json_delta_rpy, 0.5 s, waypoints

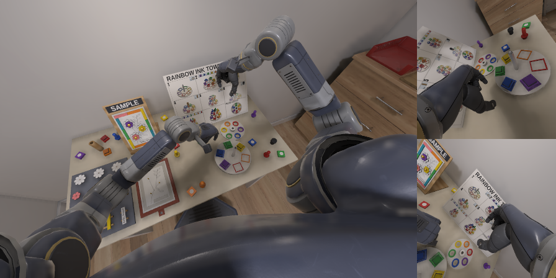R 502 -199 292, 0 0 -100, 91 42 0, 31, tips 15 15 124, 15 79 125, 6 44 74, -10 40 66, -22 39 60. L 392 -108 91, -5 -5 -100, -50 87 -2, 31, tips 15 -15 125, 15 -78 125, 6 -43 74, -10 -41 64, -22 -39 58. Base. Head -15 60. Camera 98 -19 662, 48 -13 -87, -26 -96 0

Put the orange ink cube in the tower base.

{"right": {"position": {"x": 0.0, "y": 0.4, "z": -0.2}, "rotation": {"roll": -0.1, "pitch": 0.0, "yaw": 0.0}, "thumb": {"thumb_x": -0.1, "thumb_y": 0.1, "thumb_z": 0.0}, "index": {"index_x": 0.0, "index_y": -0.1, "index_z": 0.0}, "middle": {"middle_x": 0.0, "middle_y": 0.0, "middle_z": -0.6}, "ring": {"ring_x": -0.1, "ring_y": 0.2, "ring_z": -0.8}, "little": {"little_x": 0.2, "little_y": 0.1, "little_z": 0.0}}, "left": {"position": {"x": 26.7, "y": 193.4, "z": 16.0}, "rotation": {"roll": 6.7, "pitch": -11.2, "yaw": -7.0}, "thumb": {"thumb_x": 0.5, "thumb_y": 0.4, "thumb_z": 0.0}, "index": {"index_x": 0.0, "index_y": 0.7, "index_z": 0.0}, "middle": {"middle_x": -0.1, "middle_y": 0.0, "middle_z": 0.2}, "ring": {"ring_x": 0.0, "ring_y": 0.0, "ring_z": 1.3}, "little": {"little_x": 0.3, "little_y": 0.0, "little_z": 0.2}}, "base": {"forward": -0.1, "left": -0.1, "turn_left": 0.0}, "head": {"pan": 0.1, "tilt": -0.1}}
